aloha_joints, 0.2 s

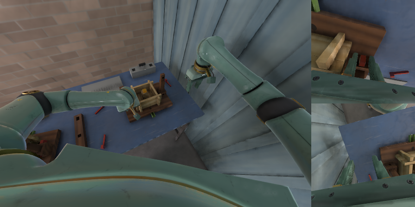R joints 67 19 -58 82 109 -134 66, 521 -119 197, 0 0 -100, -57 82 0, 45. L joints 55 45 -83 116 70 -108 142, 407 219 71, 28 19 -94, -57 82 0, 27. Torso joints 390. Base. Camera 118 12 614, 54 9 -84, 17 -99 0
[0.953, 0.784, -1.449, 2.029, 1.229, -1.882, 2.480, 0.25, 1.164, 0.339, -1.016, 1.433, 1.906, -2.332, 1.150, 0.41, 0.390, 0.000, 0.000, 0.000]

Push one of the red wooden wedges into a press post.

[0.953, 0.784, -1.449, 2.028, 1.229, -1.880, 2.479, 0.23, 1.164, 0.339, -1.016, 1.434, 1.907, -2.332, 1.151, 0.41, 0.390, 0.000, 0.000, 0.000]
